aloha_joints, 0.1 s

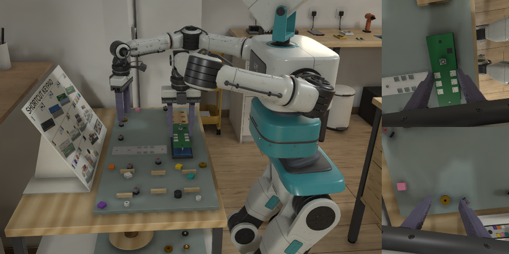R joints 96 31 -100 59 -83 87 -137, 600 -265 45, 0 -1 -100, 26 97 0, 66. L joints 106 7 -101 97 -75 79 -3, 386 -34 64, 0 0 -100, -100 0 0, 57. Torso joints 328. Base. Camera 460 1183 653, -8 -90 -42, -100 8 1
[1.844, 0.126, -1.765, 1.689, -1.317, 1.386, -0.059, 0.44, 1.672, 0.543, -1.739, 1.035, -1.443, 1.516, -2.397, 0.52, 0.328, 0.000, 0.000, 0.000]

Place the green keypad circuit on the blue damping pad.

[1.840, 0.120, -1.766, 1.679, -1.317, 1.386, -0.064, 0.40, 1.672, 0.543, -1.739, 1.035, -1.443, 1.516, -2.397, 0.52, 0.328, 0.000, 0.000, 0.000]
